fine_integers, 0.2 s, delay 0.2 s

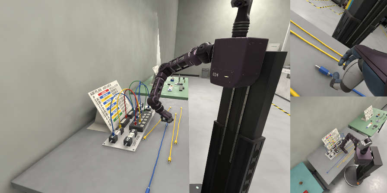R 215 -296 38, -14 -16 -98, -77 64 0, 9, tips 14 24 91, 14 55 91, 5 36 63, -9 34 56, -18 33 49. Base. Camera 749 491 541, -39 -86 -31, -91 41 2
21522,-29563,3791,12584,-26667,1252,947,1436,2363,9078,1446,5521,9143,544,3618,6257,-858,3370,5551,-1820,3328,4948,0,0,0

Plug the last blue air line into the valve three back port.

21359,-29693,3322,12571,-26668,1250,986,1429,2357,9079,1418,5563,9139,543,3638,6218,-860,3373,5527,-1801,3328,4959,-1,-9,0
